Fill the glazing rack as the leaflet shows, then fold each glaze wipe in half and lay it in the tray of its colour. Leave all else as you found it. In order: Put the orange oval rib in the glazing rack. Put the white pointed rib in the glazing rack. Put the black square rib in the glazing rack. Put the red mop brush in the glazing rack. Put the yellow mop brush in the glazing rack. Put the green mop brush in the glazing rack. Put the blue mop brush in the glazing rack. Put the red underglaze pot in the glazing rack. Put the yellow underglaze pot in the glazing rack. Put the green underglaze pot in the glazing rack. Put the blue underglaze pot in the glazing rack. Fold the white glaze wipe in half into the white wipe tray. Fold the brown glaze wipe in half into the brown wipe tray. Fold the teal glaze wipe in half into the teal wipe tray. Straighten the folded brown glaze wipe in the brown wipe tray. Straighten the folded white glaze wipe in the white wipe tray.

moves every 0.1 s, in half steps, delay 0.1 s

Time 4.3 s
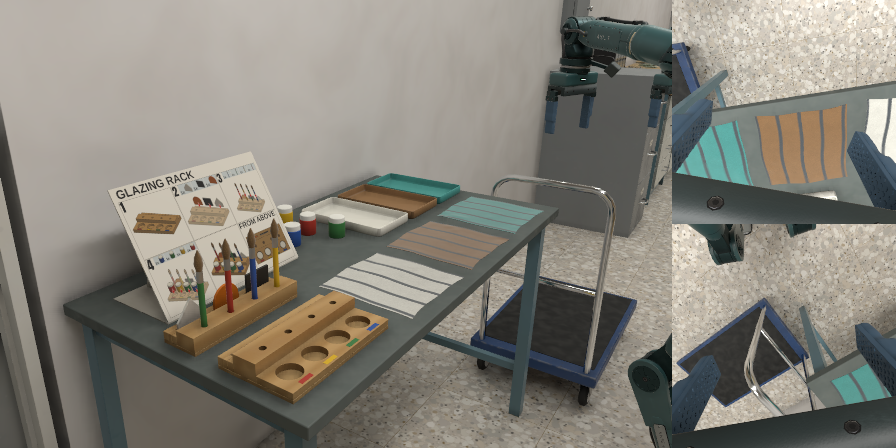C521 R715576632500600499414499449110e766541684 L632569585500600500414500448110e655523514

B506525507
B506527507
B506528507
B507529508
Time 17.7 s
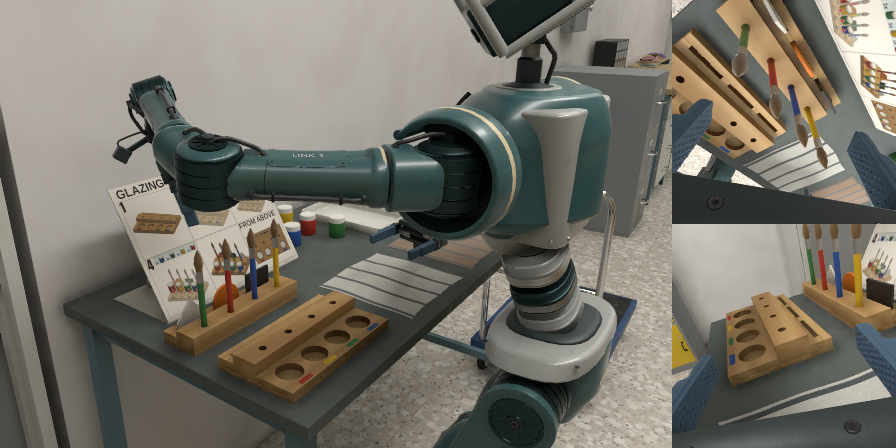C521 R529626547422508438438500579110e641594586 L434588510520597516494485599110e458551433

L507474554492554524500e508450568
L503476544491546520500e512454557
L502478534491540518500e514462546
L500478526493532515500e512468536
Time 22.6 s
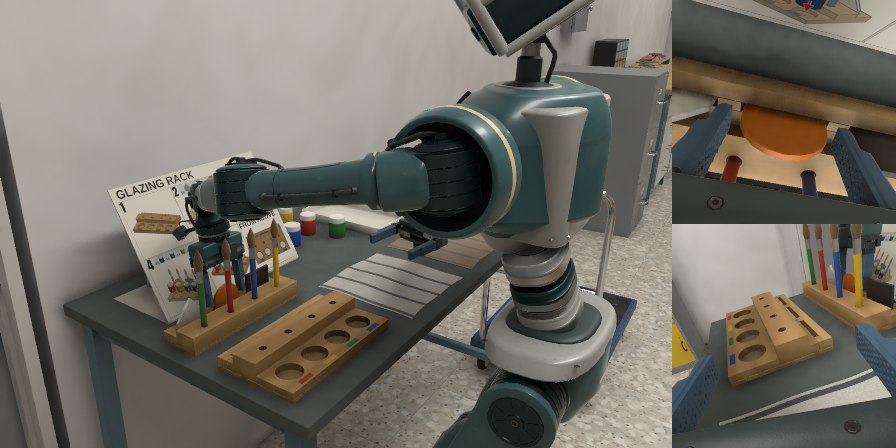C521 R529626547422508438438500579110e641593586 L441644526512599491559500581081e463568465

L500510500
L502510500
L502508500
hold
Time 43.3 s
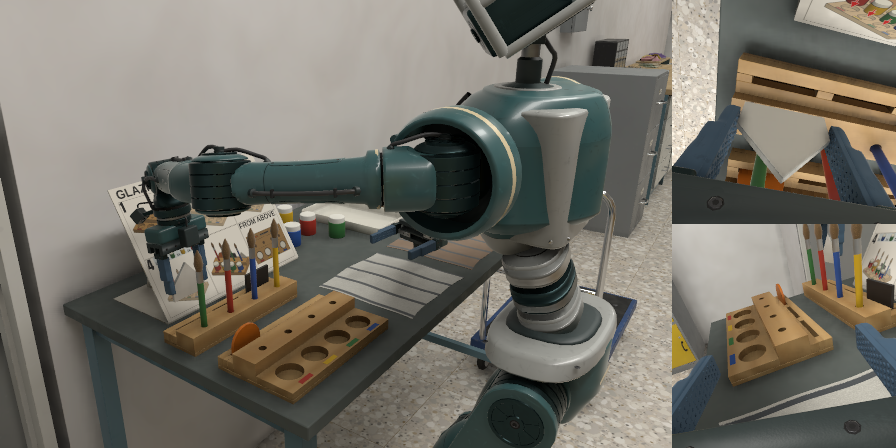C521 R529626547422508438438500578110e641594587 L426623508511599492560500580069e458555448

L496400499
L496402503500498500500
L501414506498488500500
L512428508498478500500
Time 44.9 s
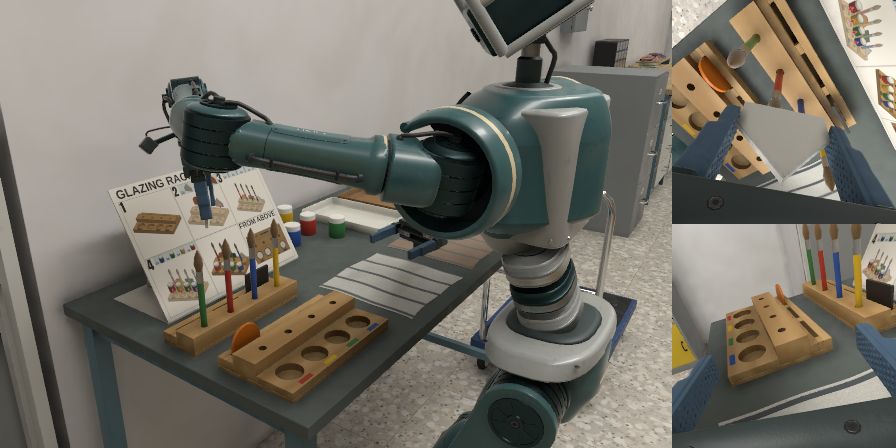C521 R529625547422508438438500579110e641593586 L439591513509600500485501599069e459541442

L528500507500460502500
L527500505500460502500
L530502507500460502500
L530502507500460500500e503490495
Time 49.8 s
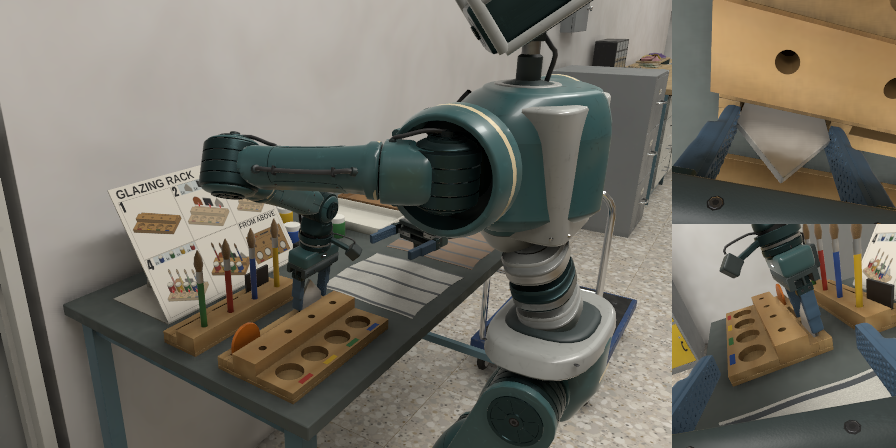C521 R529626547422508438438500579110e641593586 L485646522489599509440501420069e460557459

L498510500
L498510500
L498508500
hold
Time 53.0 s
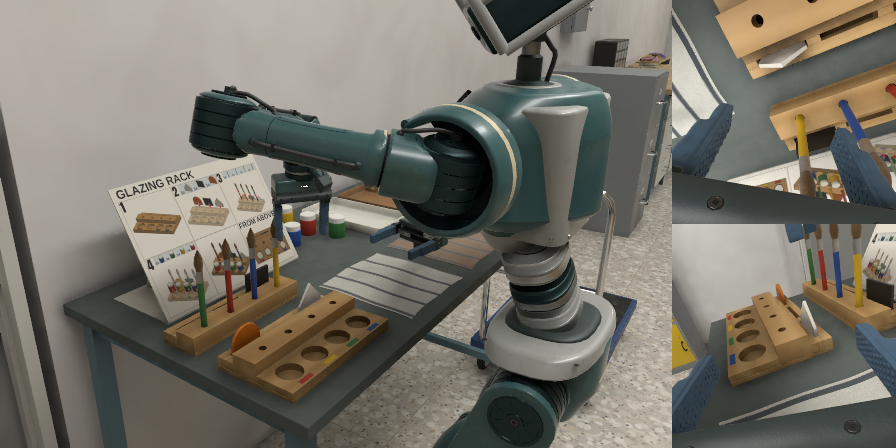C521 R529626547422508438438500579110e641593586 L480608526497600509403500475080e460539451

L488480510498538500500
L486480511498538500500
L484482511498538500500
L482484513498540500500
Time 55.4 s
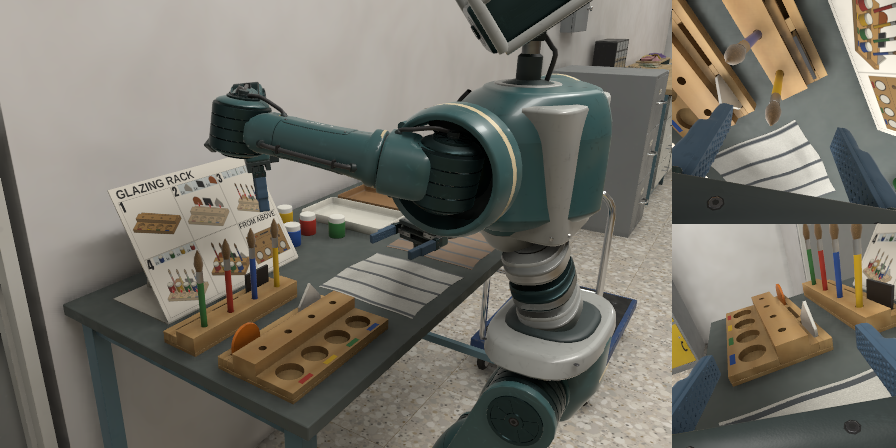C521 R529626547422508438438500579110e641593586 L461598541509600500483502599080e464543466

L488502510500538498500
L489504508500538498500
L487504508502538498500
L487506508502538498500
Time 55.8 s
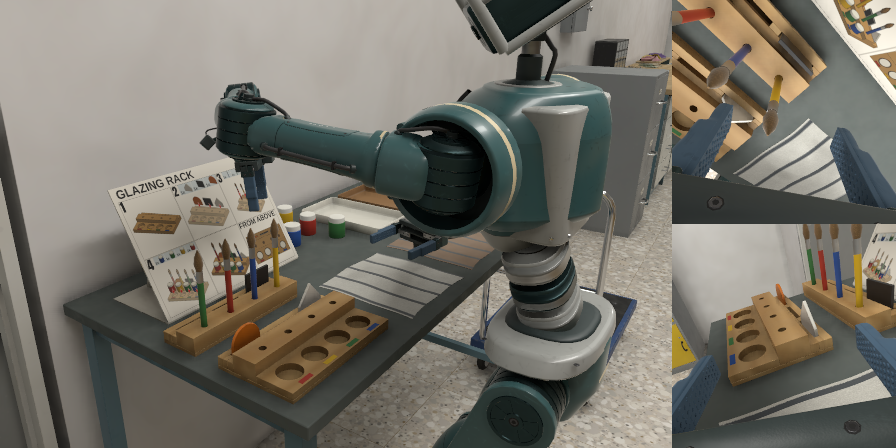C521 R529626547422508438438500579110e641593586 L458598543510599496514502599080e466545471

L487508508499540496500
L489510508499538496500e512502522
L487514508500538498500
L487520506500536498500
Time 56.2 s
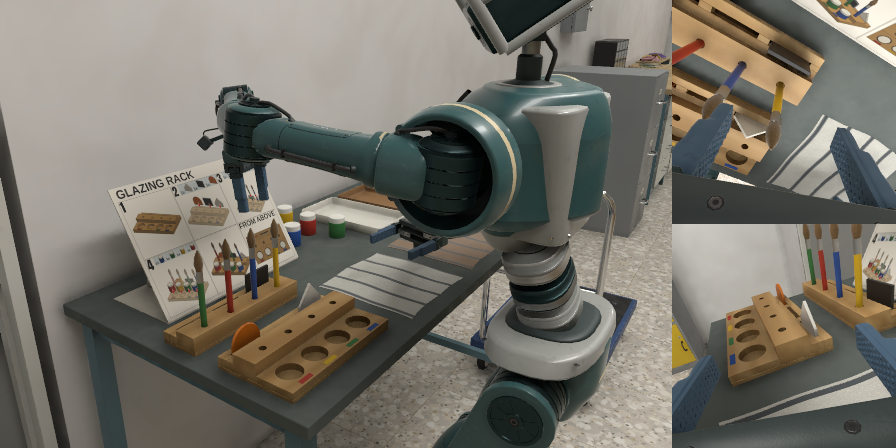C521 R529626547422508438438500579110e641593586 L455600545512599493541502591080e468546476

L492542503500530498500
L496568503500522498500
L500586500500512500500
L502592498
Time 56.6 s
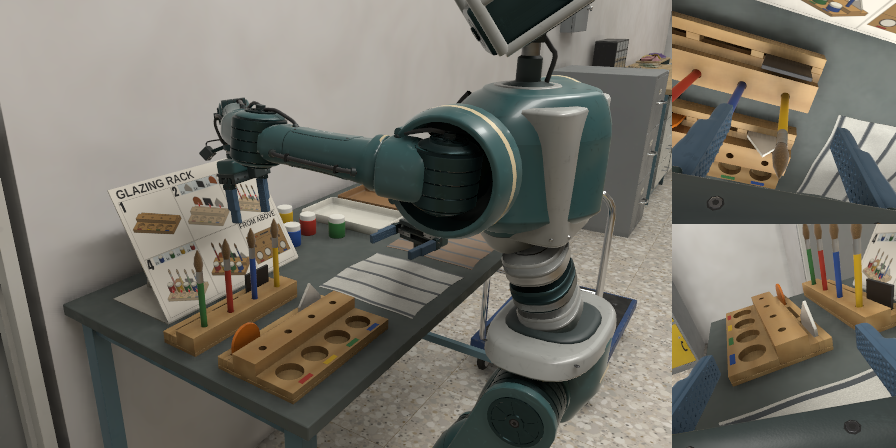C521 R529626547422508438438500579110e641593586 L454611546512599490559501581080e469554479

L503590495e500540502
L501584496e504536501
L502566500502500500500e505530503
L502546500
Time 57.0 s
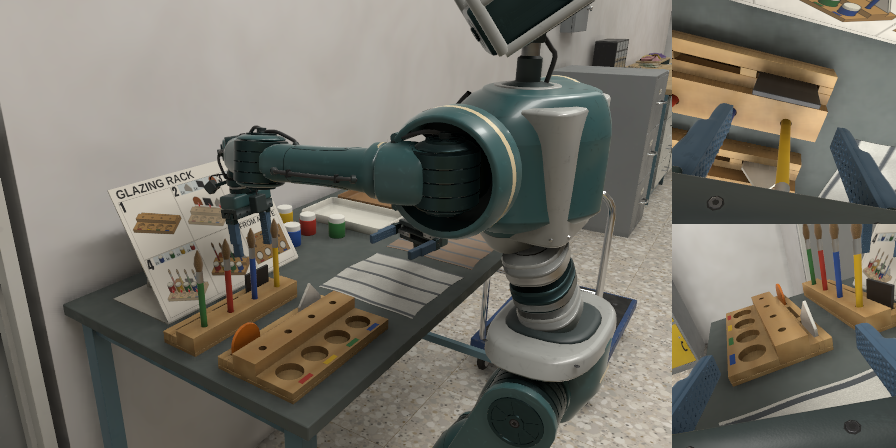C521 R529625547422508438438500579110e641593586 L454627545511599490559501581080e469560479

L502522500
hold
hold
L498500500
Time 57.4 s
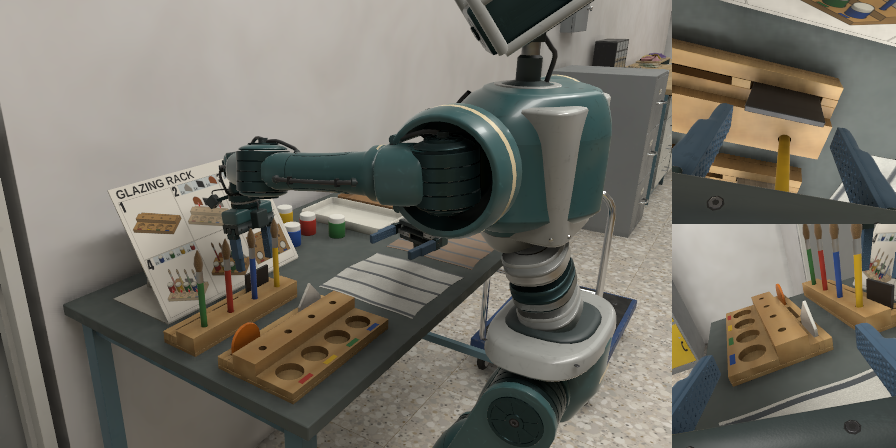C521 R529626547422508438438500579110e641593586 L455633545511599491559501581080e470563479

hold
L500500500
hold
L500504500
L500512500
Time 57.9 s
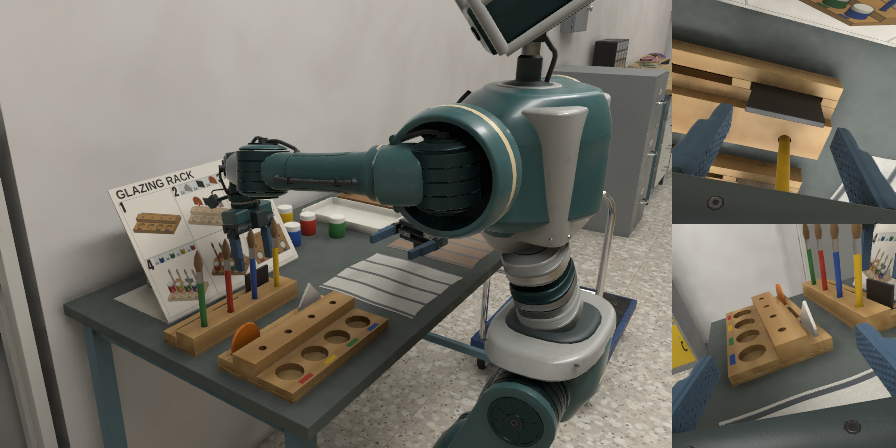C521 R529626547422508438438500579110e641593586 L455633545511599491559501581080e470563479

L502522500
L502528500
L500530500
L500530500
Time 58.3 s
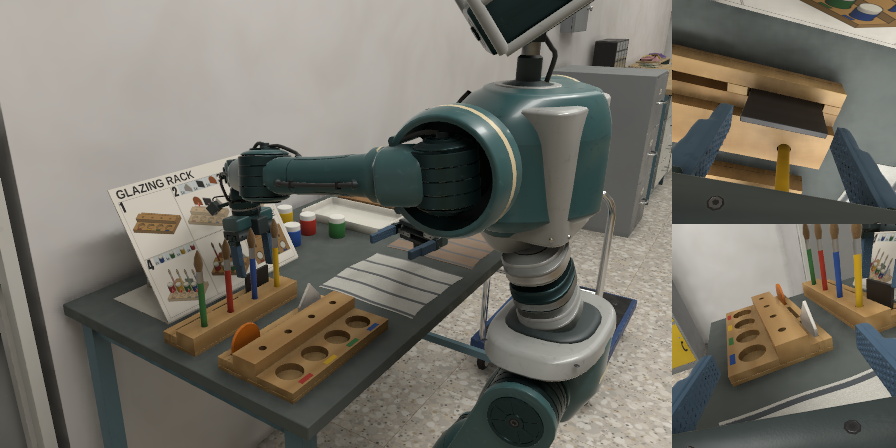C521 R529626547422508438438500579110e641593586 L455638545511599491559501580080e470565480

L500530500
L500528500
L500522500
L500516500
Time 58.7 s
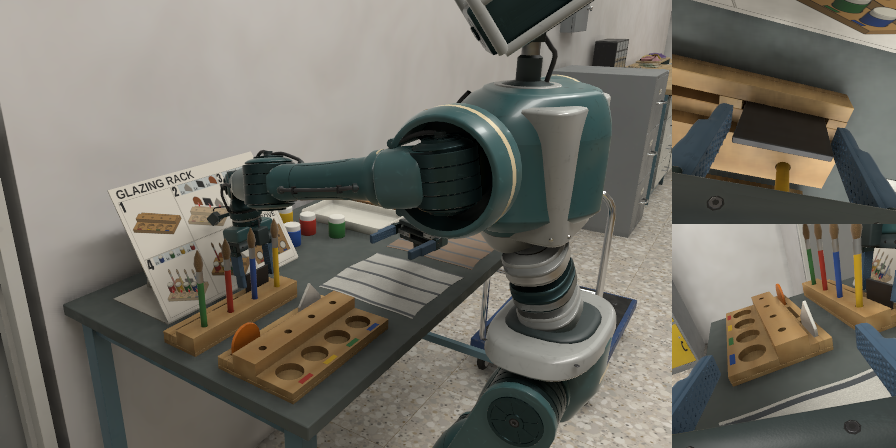C521 R529626547422508438438500579110e641593586 L455644545511599491559500581080e472570481

hold
hold
hold
L498500500500500500480
hold
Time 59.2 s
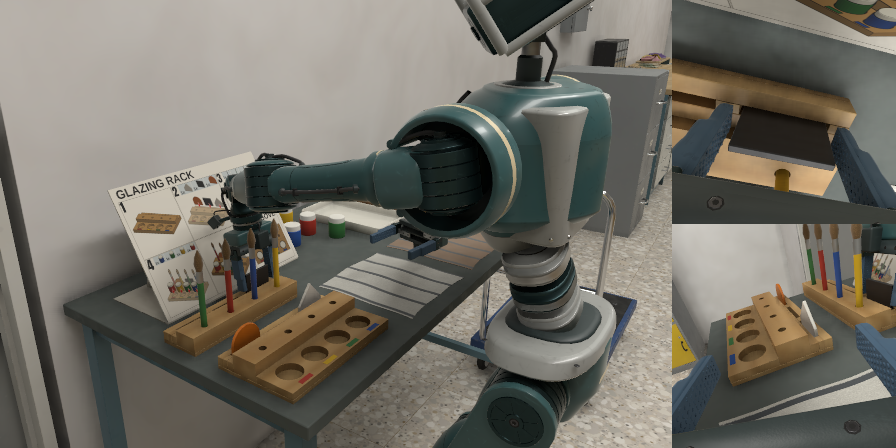C521 R529626547422508438438500579110e641593586 L455645545511599491559501581080e473570481

hold
hold
hold
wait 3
L500484500
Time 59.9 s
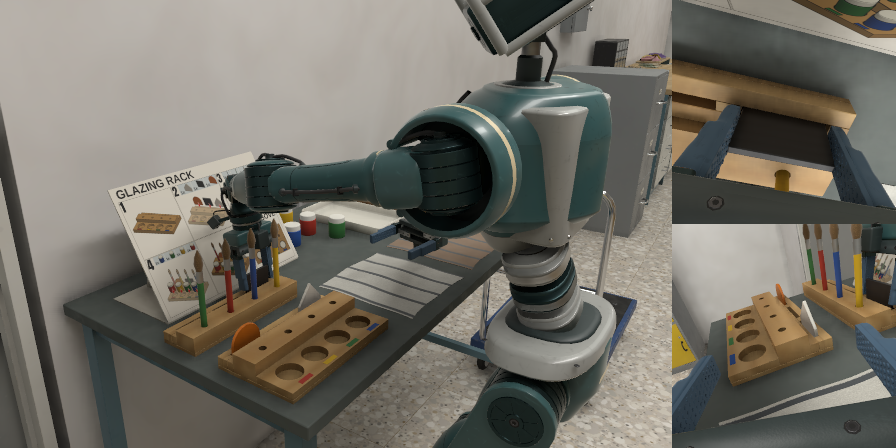C521 R529626547422508438438500579110e641593586 L455645545511599491559500580069e473570481

L500464500
L498438500
L498422502e486454490
L496406503e488446490
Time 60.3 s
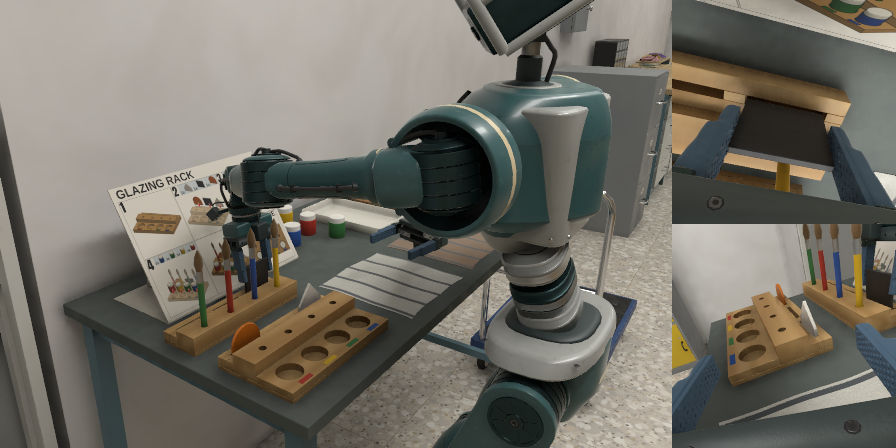C521 R529626547422508438438500579110e641593586 L455639545511599491559501580069e471567480

L498404502e492448491
L499402504e495448495
L499404504e499450496
L496404503e502454500
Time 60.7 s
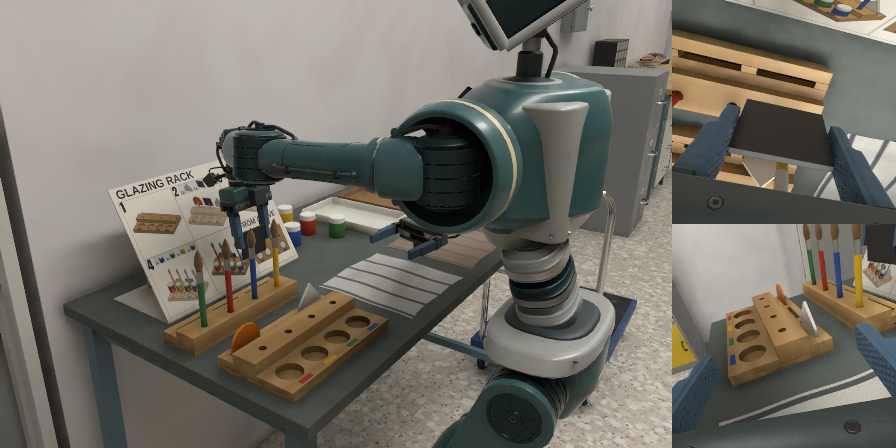C521 R529626547422508438438500578110e641593586 L454619546511599491559500580069e469556478

L496402503e504454501
L500414498500490500500e501458494
L503432491500478500500e497464484
L502458486500468502500
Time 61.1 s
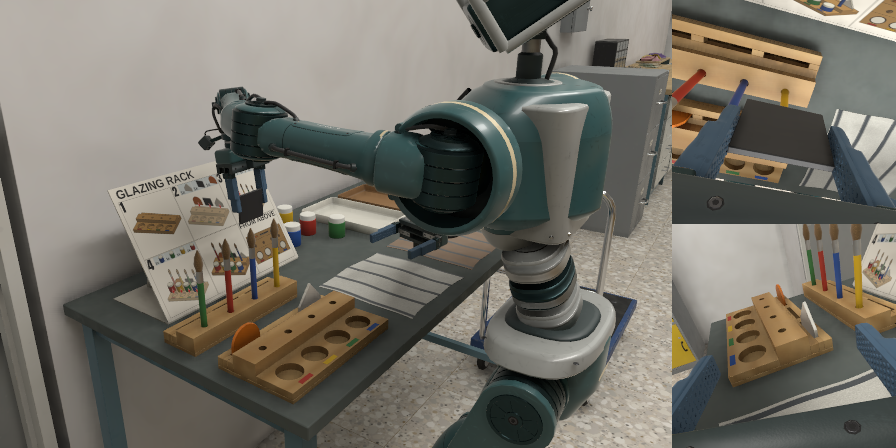C521 R529625547422508438438500578110e641593586 L454599546511599492557500582069e469546478

L504474485500462502500
L506484485500462502500
L507490485500462502500
L507494483500460502500
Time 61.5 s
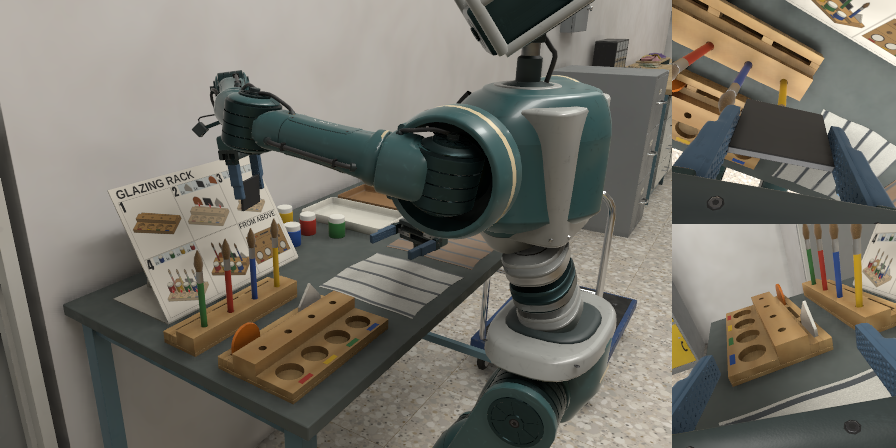C521 R529626547422508438438500579110e641593586 L454592543511599495535501594069e467542472

L505494483498460502500
L505494483498462502500e491488473
L505496483500462502500e491486471
L507498481500462502500
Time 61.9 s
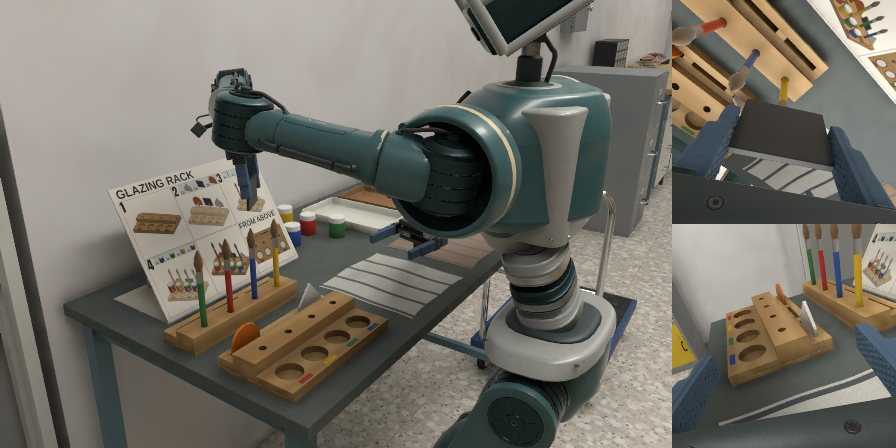C521 R529625547422508438438500579110e641593586 L456590539510599498503501600069e464540465

L507500481500460502500
L507498483500460502500
L507498483500460502500
L507498481498462502500
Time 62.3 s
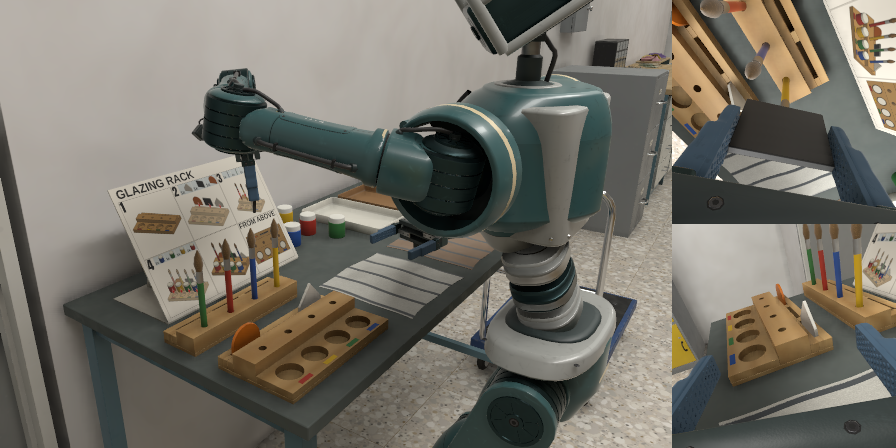C521 R529626547422508438438500579110e641593586 L457590535509600502475501597069e462539459

L507500481498462502500
L509500480500460500500
L509500480500460500500e495490472
L509500480500460500500e498488474
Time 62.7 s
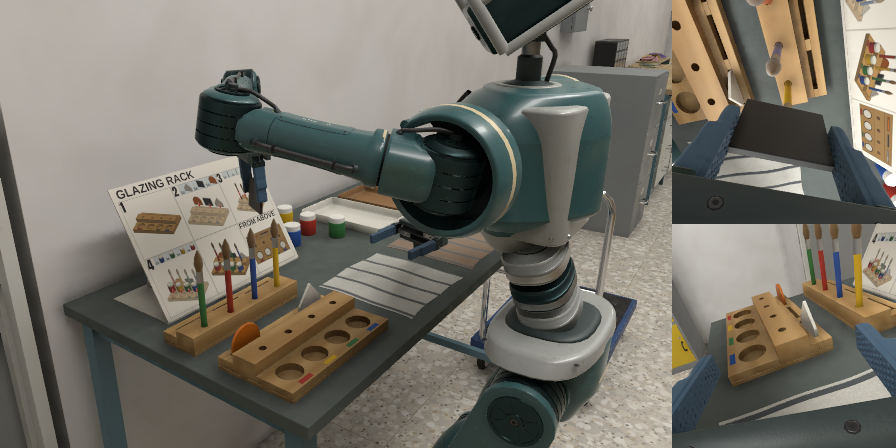C521 R529626547422508438438500579110e641593586 L459590531507600504448501585069e461538453

L509502480500462502500
L508504478500460500500
L510504478500460500500
L510508476500462500500
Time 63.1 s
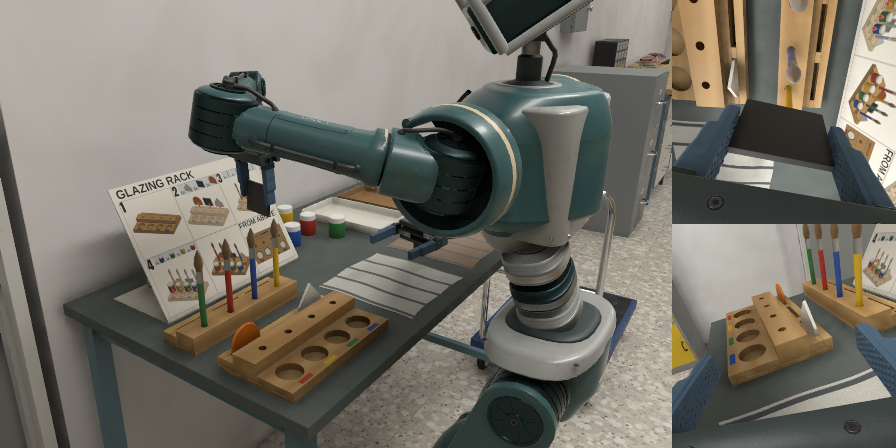C521 R529626547422508438438500579110e641593586 L461591527505600505426500567069e460537448

L510510478500462500500
L512508476500460500500
L512508478500460500500e500492474
L512508476502462500500e502492473
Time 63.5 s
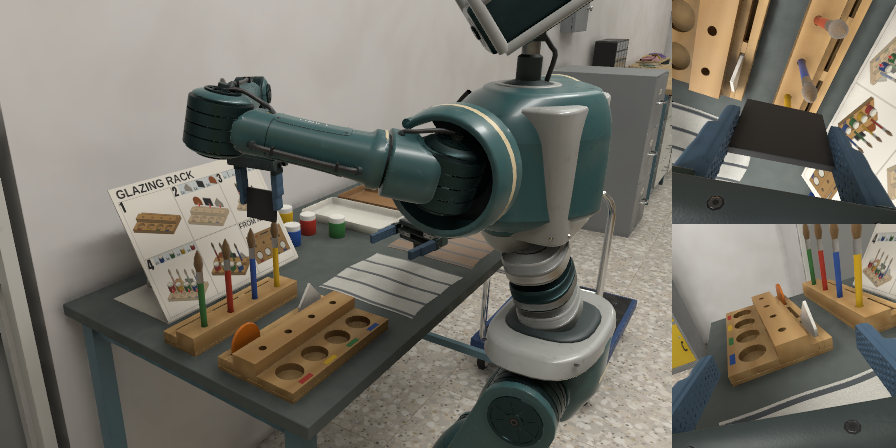C521 R529626547422508438438500579110e641593586 L463593521503600507410500544069e460537442

L512510476502460498500e501496471
L512512476502460498500
L512514476500462500500
L512518476500462500500
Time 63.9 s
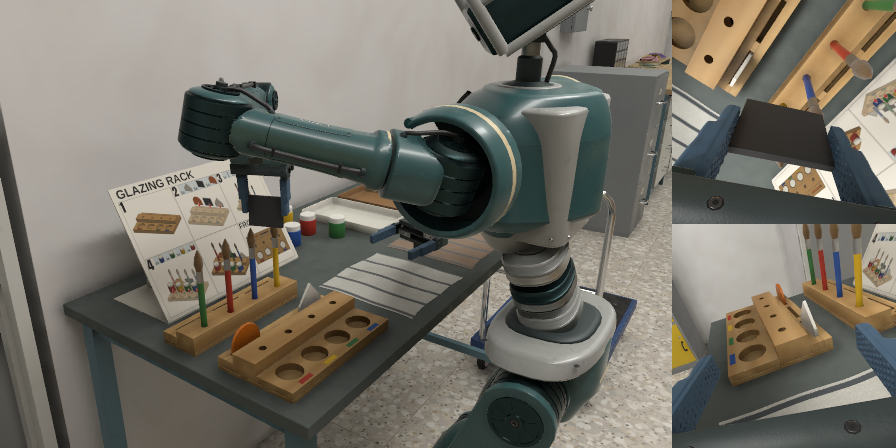C521 R529626547422508438438500579110e641593586 L465595516501600509401500516069e460536437

L510520478502460500500
L510520478502460500500
L511522480502460500500
L511524480502460500500
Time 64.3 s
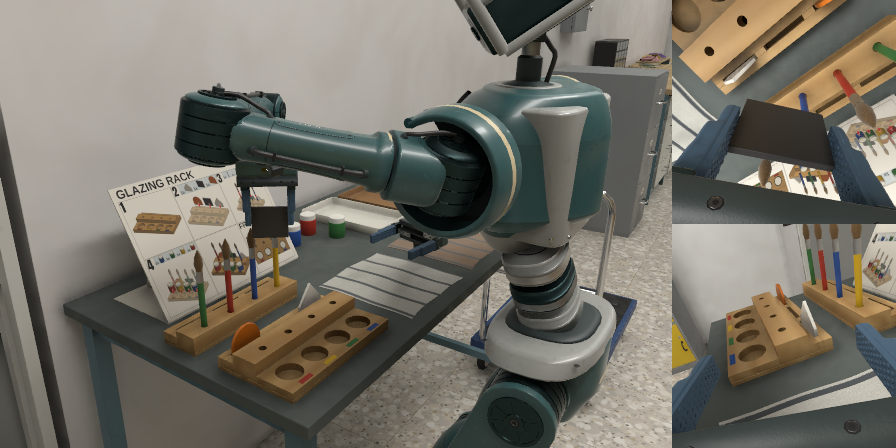C521 R529626547422508438438500579110e641593586 L468599512498600510401500488069e460538432

L509528482502462500500e500502486
L507532483502462500500e500502490
L505538483502460500500
L505544483502460500500
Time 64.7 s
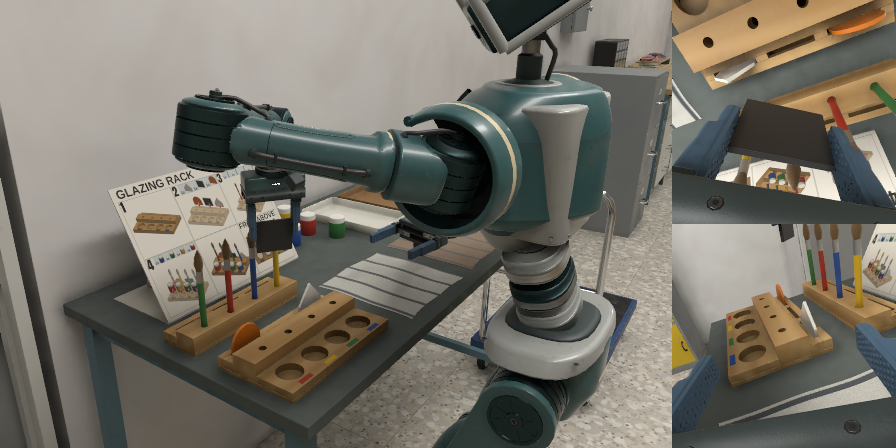C521 R529625547422508438438500578110e641593586 L469604508496599510407500464069e460538430

L504548485502462502500
L504550487502462502500
L506552489502460502500
L504560489502460502500
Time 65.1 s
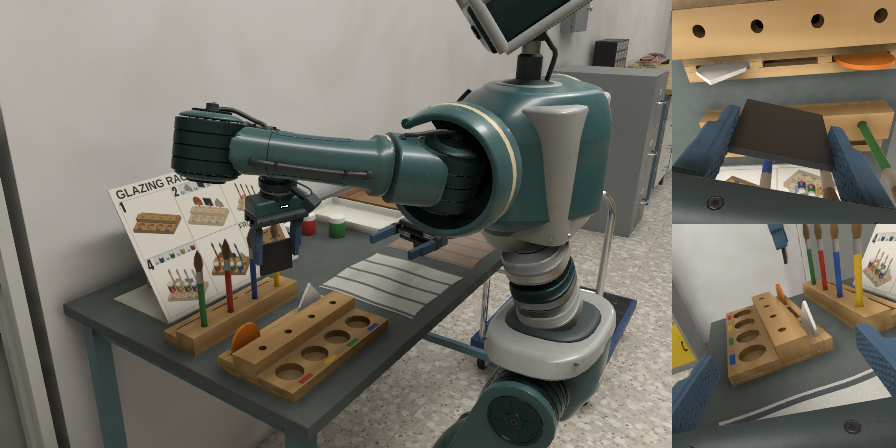C521 R529626547422508438438500579110e641593586 L471615505492599510423500436069e459543429

L502568489502464502500
L503576493502476502500e496528515
L501580496500486500500
L502568498
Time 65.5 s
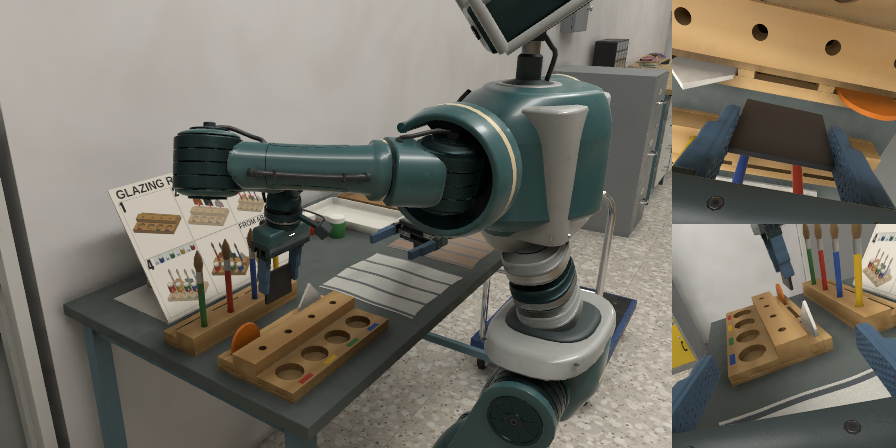C521 R529626547422508438438500579110e641593586 L471628503489599509438500421069e458548431

L500550498
L500526500
hold
hold
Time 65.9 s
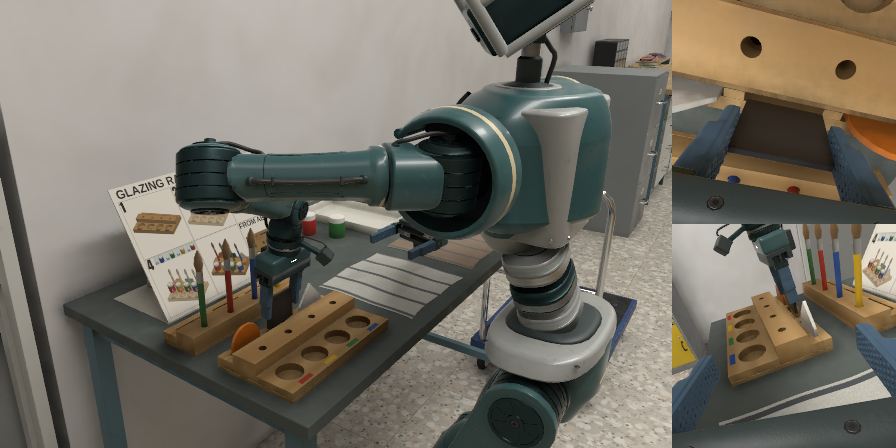C521 R529626547422508438438500579110e641593586 L471639503489599509440500420069e458554433

hold
L500500500
L502504500
L502508500
L500512500
L500512502
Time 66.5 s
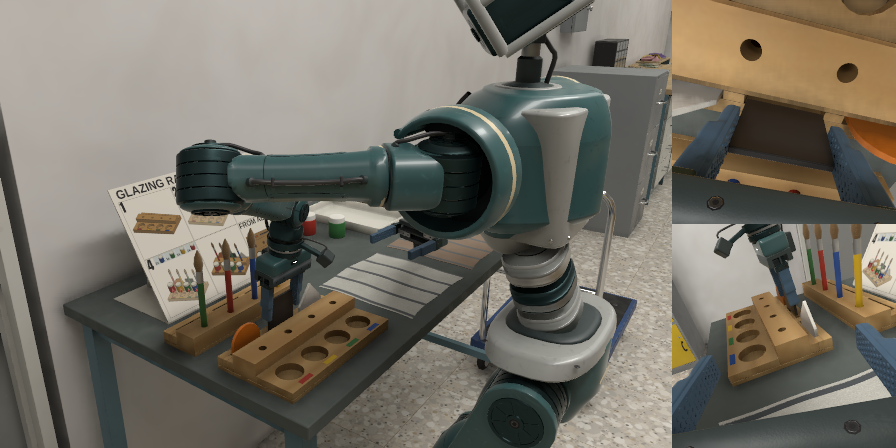C521 R529626547422508438438500579110e641593586 L472640503489599509440500420069e458554434

L500514502
L500512500
L500512498
L500512498
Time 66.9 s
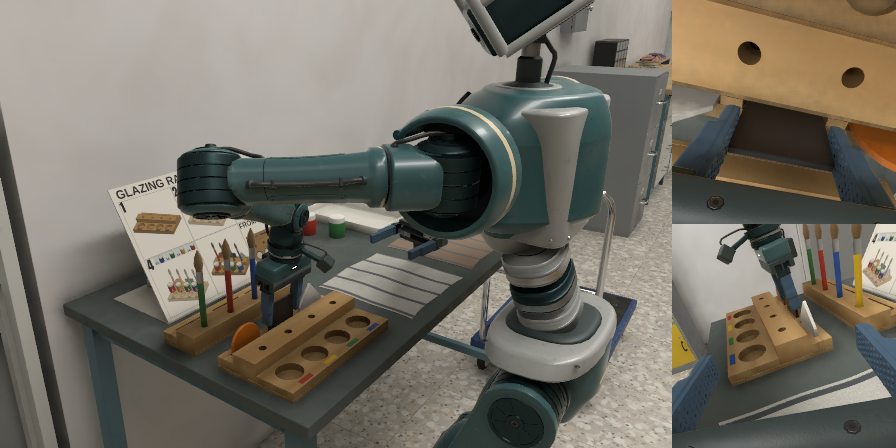C521 R529626547422508438438500579110e641593586 L472643503489599509440500420069e458556434

L500512500
L500510500
L500508500
L500506500
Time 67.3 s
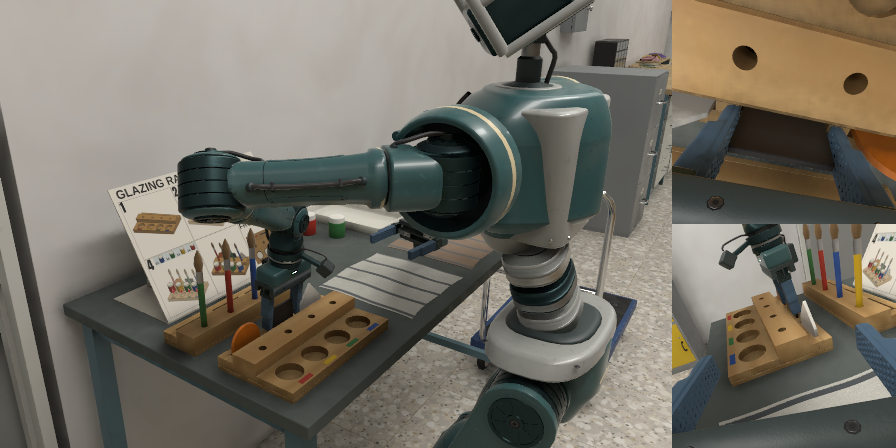C521 R529626547422508438438500579110e641593586 L471645503489599509440500420069e458557435

L500500500
hold
hold
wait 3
L502500500500500500514
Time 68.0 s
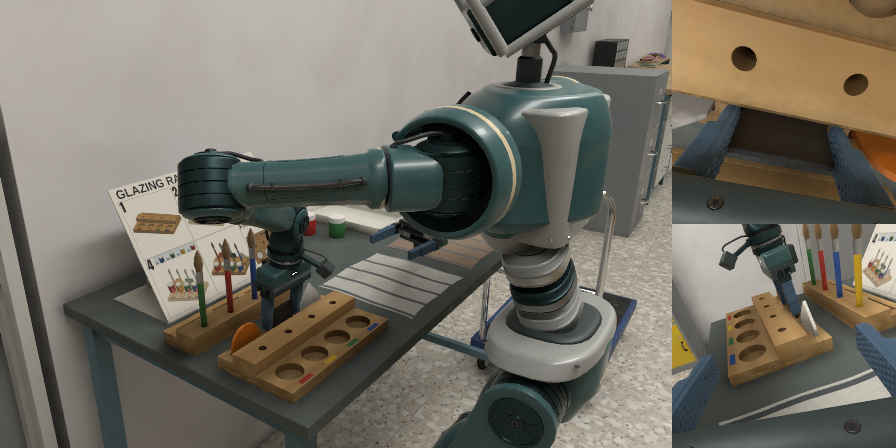C521 R529626547422508438438500579110e641593586 L471645503489599509440500420069e458557434

L502500500500500500510
hold
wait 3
R500498500 L500498500
R500488500e500488500 L500488500e500488498
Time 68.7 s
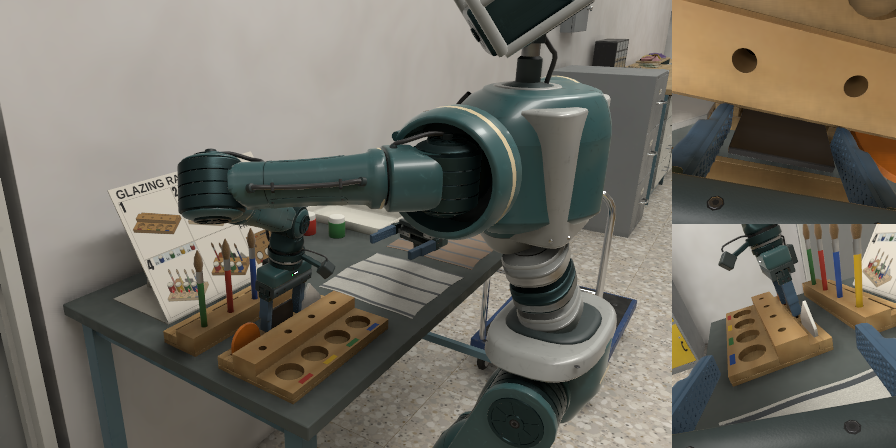C521 R529625547422508438438500579110e641593586 L472645503489599509440500420079e458557434

R500472500e500472500 L500472500e500472498
R500456500e500458500 L498456500e500458498
R500446500e500450502 L500446500e499452496
R500448500e500450502 L500448500e500450498
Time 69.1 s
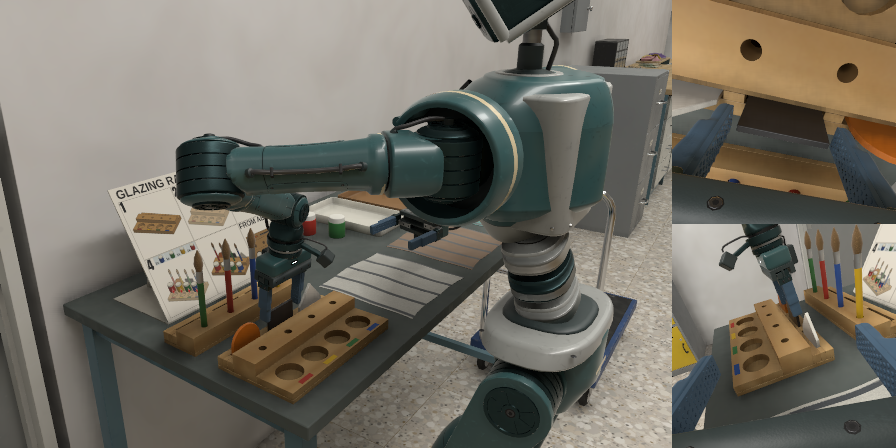C521 R529619547422508438438500578110e641588587 L472638503489599509440501420079e458552434

R500452500e500452502 L500452500e500452498
R500456500e500456500 L500456500e500456500
R500460500e500460498 L500460500e500458500
R500472500e497468496 L500472500e501464504
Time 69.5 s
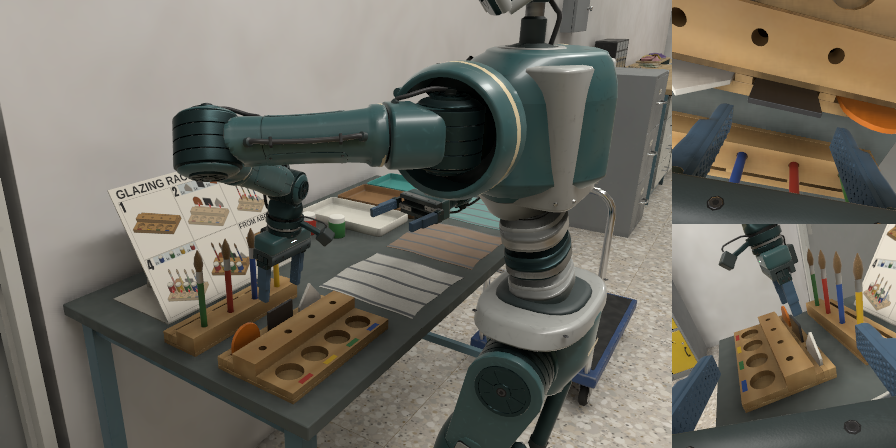C521 R529607547422508438438500579110e642576587 L472627503489599509440501420079e458540434

hold
hold
hold
L500498500
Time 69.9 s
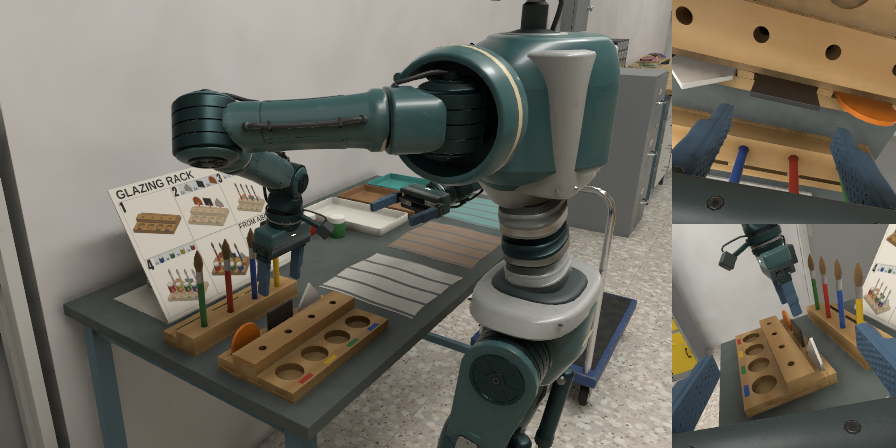C521 R529606547422508438438500579110e641574586 L472626503489599509440500420079e458538435

hold
L500500500500502500503
L500498498500508500500
L500496498500514500494
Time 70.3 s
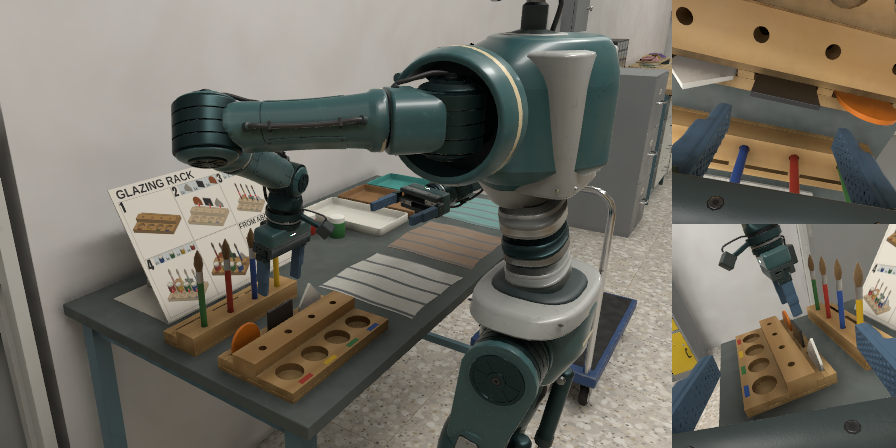C521 R529606547422508438438500579110e641574587 L472626503489599509439500420082e458538434

L500492498498524500500
L500490498496532499491
L500490498496538499500
L500490498498538498500
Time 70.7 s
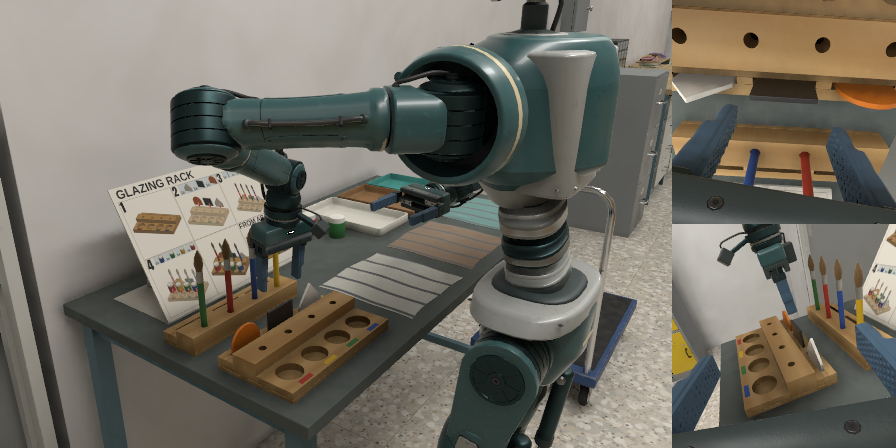C521 R529606547422508438438500579110e641574587 L472624502492599509423499436073e458536433

L500490498498538498500
L498490498496538499495e500484502
L498490498496538499500e501484504
L499488496496538499500e500484500
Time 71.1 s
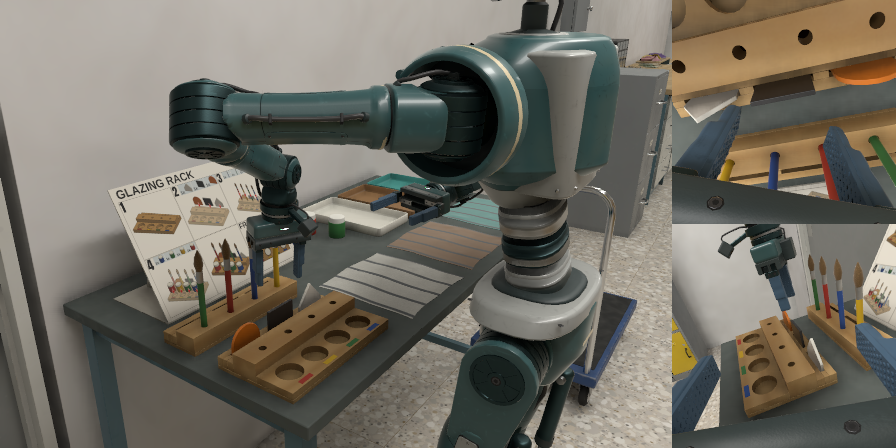C521 R529606547422508438438500579110e641574587 L471622502495599509410499457068e458534433

L499490496496538499500
L497490496496538501495
L499494496494540501500
L498492498494540501500
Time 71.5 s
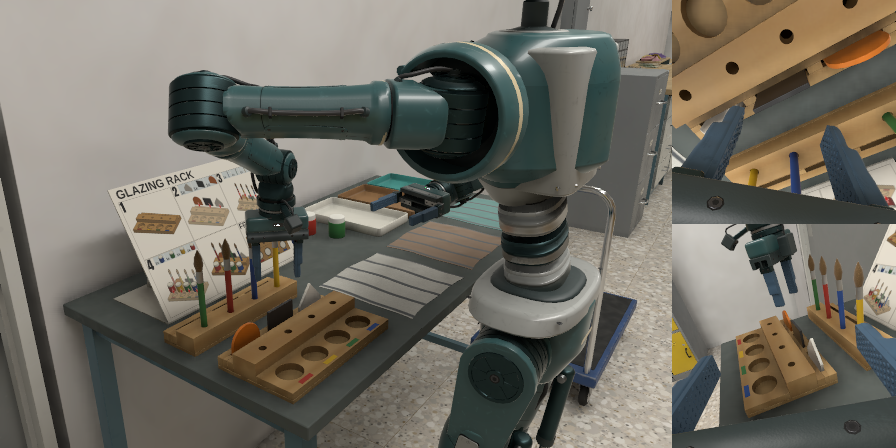C521 R529606547422508438438500579110e641574586 L471620501497600507401498483063e458532433

L497494496496538501500
L497494496496538501495
L497494494494538501500
L495494497494538503500
